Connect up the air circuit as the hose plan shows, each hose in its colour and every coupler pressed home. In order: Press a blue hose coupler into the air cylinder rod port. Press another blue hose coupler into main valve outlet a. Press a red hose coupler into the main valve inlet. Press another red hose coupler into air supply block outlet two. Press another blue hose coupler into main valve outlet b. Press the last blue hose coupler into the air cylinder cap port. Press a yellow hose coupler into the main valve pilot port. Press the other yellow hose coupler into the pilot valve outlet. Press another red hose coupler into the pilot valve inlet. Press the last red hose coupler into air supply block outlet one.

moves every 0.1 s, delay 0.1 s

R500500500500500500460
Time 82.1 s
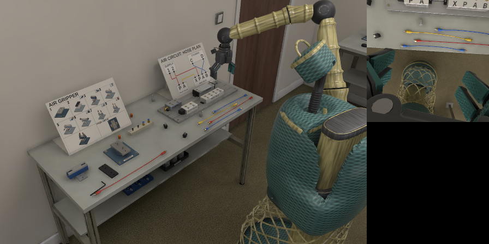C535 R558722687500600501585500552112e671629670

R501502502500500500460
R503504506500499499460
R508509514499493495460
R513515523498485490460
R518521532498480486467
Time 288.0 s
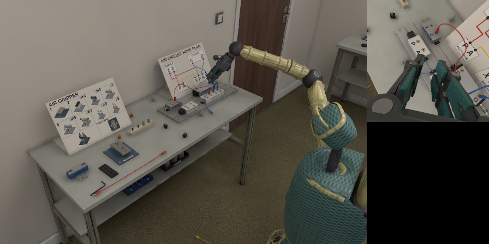C535 R545743721441581502503499600024e691736701

hold
hold
hold
R500497499
R500492499e500492500
R500485499e500485500
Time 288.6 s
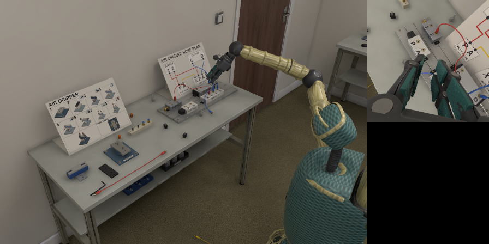C535 R546743722441581502503500600024e691736700

R500478499e499480500
R500475499e499478499
R500475499e499477499
R500478499e499479500
R499480500e500480500
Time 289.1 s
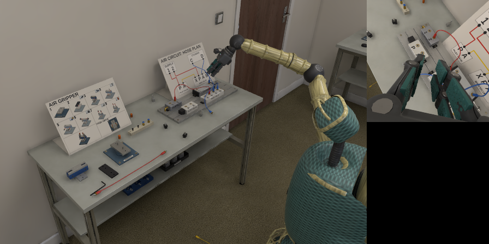C535 R546732722441581502503500600024e691725700

R499481500e500480500
R500479499e500479500
R500478499e500479500
R500479499e500479500
R500480499e500480500
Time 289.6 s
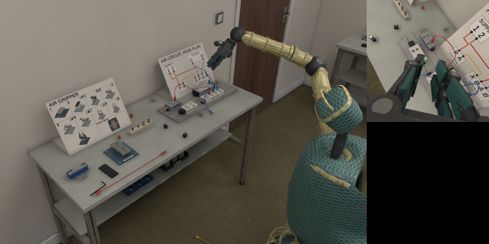C535 R546721722441581502503499600024e691714700

R500482499e501482501
R500488499e501485502
hold
R500499500
hold
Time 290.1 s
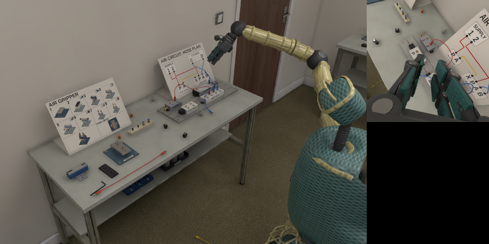C535 R546713721441581502503499600024e691706701

hold
hold
R499503498499501498500
R499509498498503496500
R498517497495507489500
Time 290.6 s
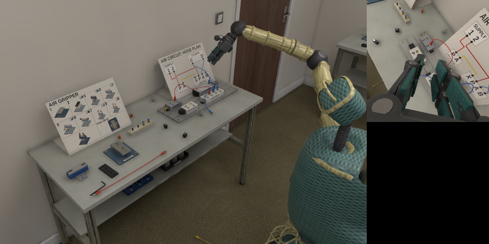C535 R546714722442581502503500600024e691706700

R497524496492510482500
R496530495489513478500
R497535495488515476500e457493492
R498539495488515475500e453499493
R497542495488515475500
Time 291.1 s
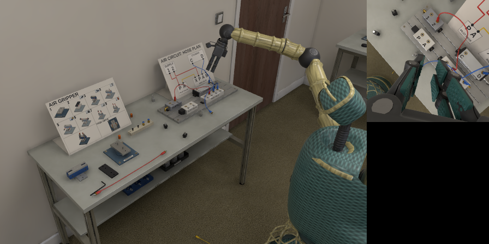C535 R545728720470595496525511596024e676701697

R498544494488515475500
R499545493488515475500
R499547494488515476500e453520495
R498549495489514476500e454527496
R499552495489513477500
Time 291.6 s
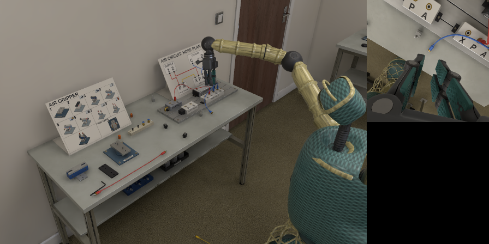C535 R544752717511597477556513582024e651706693

R500553494489513478500e458527493
R501552494490512480500e463528493
R501547495492510483500e469530495
R501536496496506490500e484524500
R501523497499503496500
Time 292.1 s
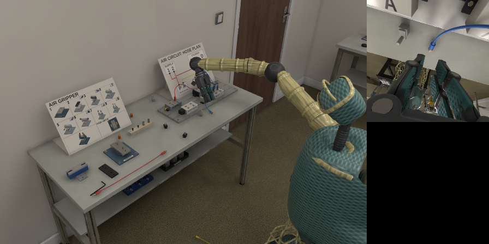C535 R544779715538580454576502565024e630722690

R502509498
hold
hold
hold
R501504498
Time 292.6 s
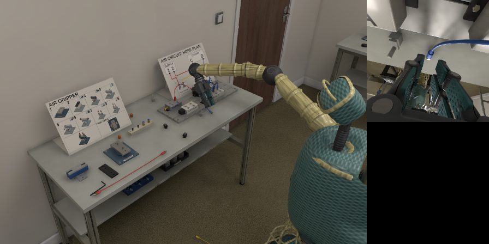C535 R544786714539579452578499563024e629725691

R501508496500499500492
R501512497
R500512498
R500510499
R499508500
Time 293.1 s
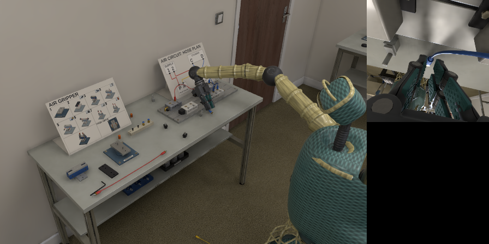C535 R545791713540578452577499563016e630726692

hold
R500502500500500500484
hold
hold
hold
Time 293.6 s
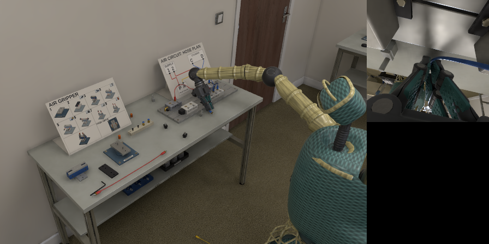C535 R545793713539578452577500563005e629727692

R500498499
R500492498502500502500
R500484498505501504500
R500468501512502508500e526469502
R499455506519503513500e536457502
R497450510523503516500e540452498
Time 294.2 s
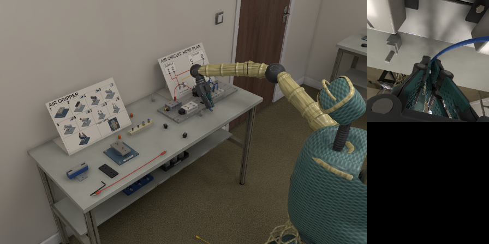C535 R544786713534585459578499562005e635720692

R495452514525503517500e539454495
R492458519526503517500e537461494
R492463523526503518500
R491470527526503518500
R490476530527503518500
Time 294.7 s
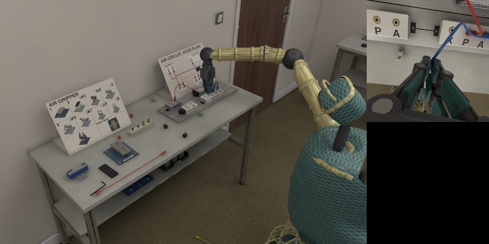C535 R541763722503600501582497557005e655698690

R488486535527503518500e525484497
R487495539527503518500e519491499
R485509545525503517500e509498501
R483521548522502516500e499506503
R483534546514501510500e488516507
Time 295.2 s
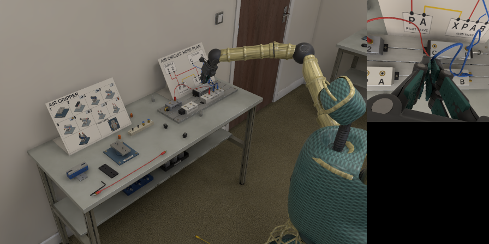C535 R534757742473584547586499551005e665690689

R486540540506500504500e481524510
R492532527e485520508
R497520511e493511504
R500507502e497504502
Re499502501
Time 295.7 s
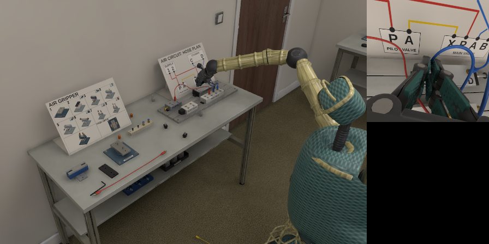C535 R528772759466575557586501550005e659699692

hold
R500501500
hold
hold
R501504499501500501500
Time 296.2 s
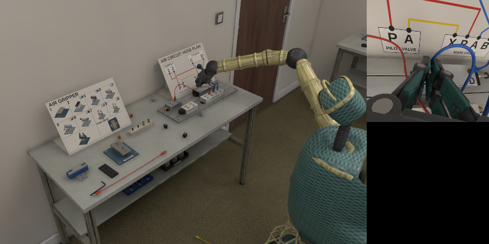C535 R528773759466575557586501550005e658699692

R501508499502500501500
R501509500502500501500
R500508500
R500508499
R500507499
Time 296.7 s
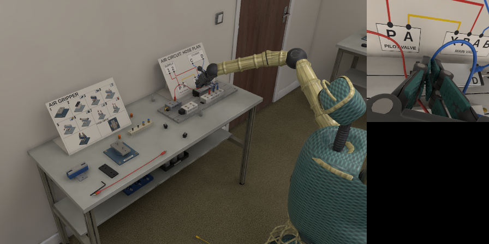C535 R528777759465573558586501550005e658700692

R500506499
R500506499
R500509500
R500511500
R500513500
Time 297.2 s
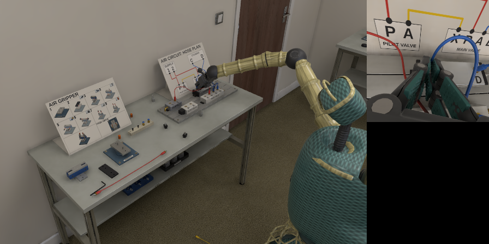C535 R528779759465573559586501550004e658700692

R500515500
Re498508504
hold
R500505501
R500500501
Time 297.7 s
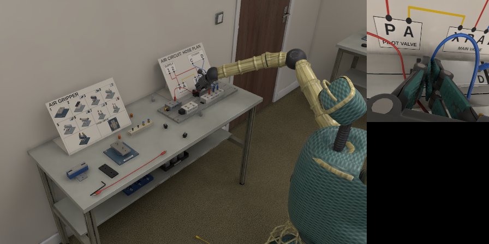C535 R528781758464572560586501550004e658701693

R500499501
hold
hold
R500499499500500500518
hold
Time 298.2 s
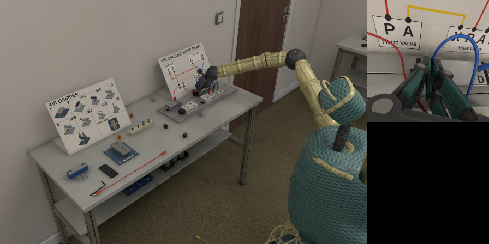C535 R528780759465574558586501550004e658701693

hold
hold
R500499499
R502494495
R505487490
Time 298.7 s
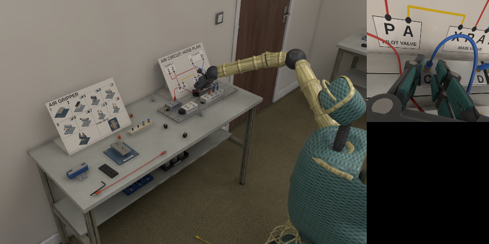C535 R529780759465574558586501550024e658701693

R509474482e515485496
R511463474499500499500e520481494
R511455466496499497500e520478491
R511452459493498495500e518477489
R511455452492497494500e517477488
